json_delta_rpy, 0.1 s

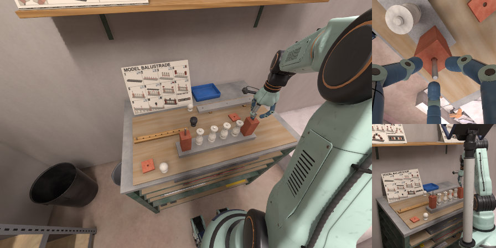R 395 -248 193, 1 -2 -100, 40 -91 3, 34, tips 0 -25 146, 22 12 147, -22 13 147. Base. Head -14 50. Camera 47 191 646, 62 -16 -77, -24 -97 0

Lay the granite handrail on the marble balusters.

{"arm": {"position": {"x": 1.9, "y": 1.1, "z": 10.4}, "rotation": {"roll": 0.4, "pitch": 0.2, "yaw": -1.0}}}
